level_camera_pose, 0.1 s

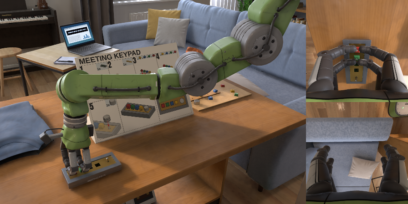R 937 366 1471, 0 100 0, -85 0 -53, 126, tips 18 -74 147, 18 74 147, -18 74 147, -18 -74 147. L -217 541 630, -10 99 -6, -51 0 86, 4, tips 18 11 130, 18 -9 130, -18 -9 130, -18 9 130. Base. Camera 574, 0 46 89, 100 -1 0
R734592618500600500415500447126t500500500i500500500m500500500r500500500 L446635407490599494449500586004t500500500i500500500m500500500r500500500 B500500500

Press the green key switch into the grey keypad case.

L445637407490599494449500586000t500496498i500505497m500506497r500495497
